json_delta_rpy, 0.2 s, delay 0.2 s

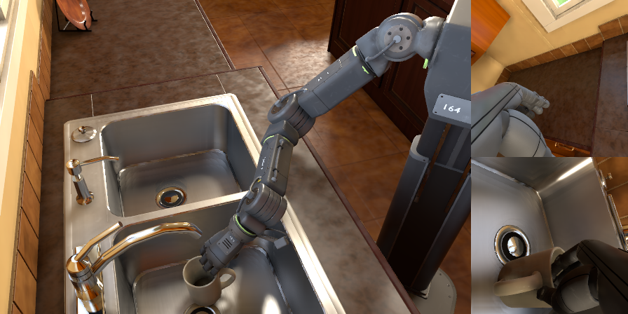R 547 -411 95, -10 -33 -94, 96 -27 -1, 0, tips 14 37 103, 18 50 105, 3 46 105, -11 47 102, -23 46 92. L 539 -13 587, 0 0 -100, -100 0 0, 81, tips 13 10 103, 18 -89 104, 3 -90 105, -11 -90 102, -24 -88 86. Camera 1004 -115 943, -64 -35 -68, -48 88 0

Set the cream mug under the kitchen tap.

{"right": {"position": {"x": 0.4, "y": 0.4, "z": -1.6}, "rotation": {"roll": 0.0, "pitch": -0.4, "yaw": 0.0}}}
